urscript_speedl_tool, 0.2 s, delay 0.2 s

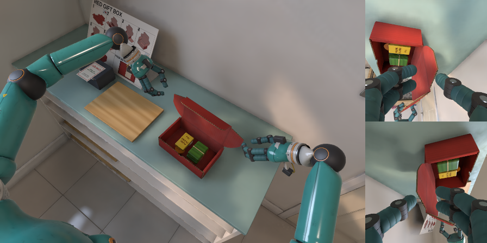R 270 624 342, -47 71 52, -77 -4 -64, 26, tips 0 -22 145, 12 21 147, -12 21 147. L -41 616 574, 62 76 -19, 42 -12 90, 25, tips 0 22 146, 12 -21 146, -12 -21 147. Base. Camera 1645, 5 82 56, 100 -7 0

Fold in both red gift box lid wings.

speedl(in_tool([-0.001, -0.002, 0.003, 0.02, 0.03, -0.06]), a=5) # right
rq_move(202) # right
set_thumb([0.000, 0.000, 0.000]) # right
set_index([0.000, 0.000, 0.000]) # right
set_middle([0.000, 0.000, 0.000]) # right
speedl(in_tool([0.000, 0.000, 0.000, 0.00, 0.00, 0.00]), a=5) # left
rq_move(202) # left
set_thumb([0.000, 0.000, 0.000]) # left
set_index([0.000, 0.000, 0.000]) # left
set_middle([0.000, 0.000, 0.000]) # left
set_base([0.000, 0.000, 0.00])
